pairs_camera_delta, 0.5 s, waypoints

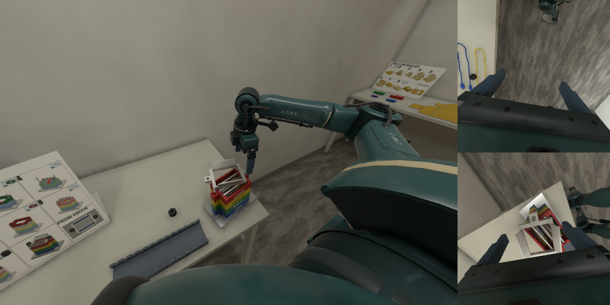R 52 22 544, 0 77 64, 26 62 -74, 110. L -443 424 38, 0 77 64, 53 55 -65, 110. Base. Head -32 40. Camera 576, 0 -77 -64

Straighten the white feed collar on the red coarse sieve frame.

R: position x=+0 y=+47 z=+35 rotation rx=+0.0 ry=-1.0 rz=-0.3 | base forward=+0 left=+0 turn_left=+0.0
